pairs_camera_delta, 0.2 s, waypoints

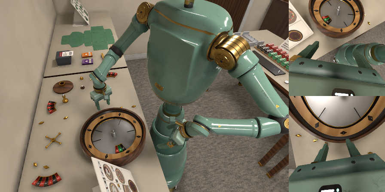R -241 55 1079, -2 73 68, -73 46 -51, 57. L 97 190 864, -59 35 72, 44 -61 66, 110. Base. Camera 1754, 3 -73 -68

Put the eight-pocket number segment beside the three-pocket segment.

R: position x=-9 y=-21 z=+22 rotation rx=+0.3 ry=+6.5 rz=+6.2 | L: position x=+0 y=+0 z=+0 | base forward=+0 left=+0 turn_left=+0.0
